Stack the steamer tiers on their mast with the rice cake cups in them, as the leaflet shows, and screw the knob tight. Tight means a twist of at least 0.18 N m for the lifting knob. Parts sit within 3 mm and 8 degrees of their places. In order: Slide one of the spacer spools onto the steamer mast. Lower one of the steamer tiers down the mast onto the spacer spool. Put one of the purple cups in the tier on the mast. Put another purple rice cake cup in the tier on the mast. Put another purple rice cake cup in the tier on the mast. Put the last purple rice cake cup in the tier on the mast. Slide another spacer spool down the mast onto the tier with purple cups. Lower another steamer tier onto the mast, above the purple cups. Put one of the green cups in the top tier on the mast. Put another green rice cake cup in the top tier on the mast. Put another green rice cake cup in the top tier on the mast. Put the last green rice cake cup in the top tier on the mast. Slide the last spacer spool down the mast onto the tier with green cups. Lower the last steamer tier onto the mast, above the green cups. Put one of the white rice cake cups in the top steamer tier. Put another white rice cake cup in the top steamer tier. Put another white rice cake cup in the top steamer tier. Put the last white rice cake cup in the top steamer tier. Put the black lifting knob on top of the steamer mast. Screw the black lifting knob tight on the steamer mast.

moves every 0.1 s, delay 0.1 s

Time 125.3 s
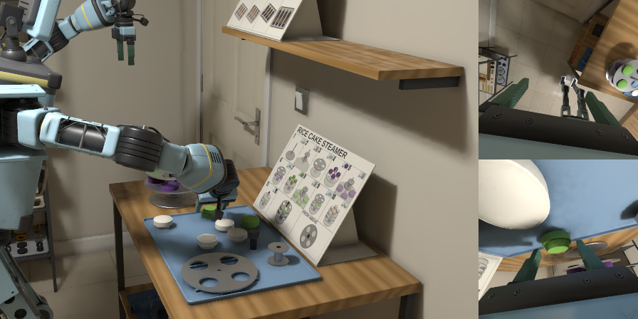C519 R482682650479573565405500470069e444608565 L397590773500600500548500412110e329570779

R500507500
hold
hold
R500500500500500500481
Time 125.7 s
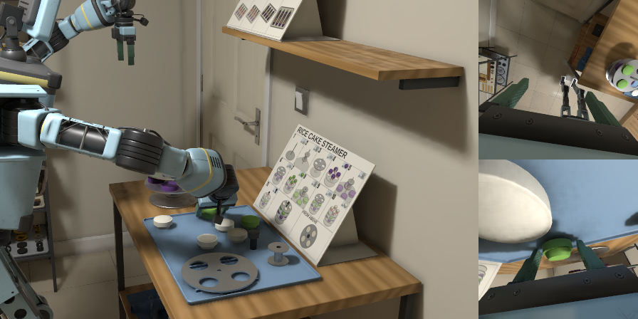C519 R482684650479573565405500470069e444609565 L397589773500600500548500412110e329570779

hold
hold
hold
R500498500
R500492500
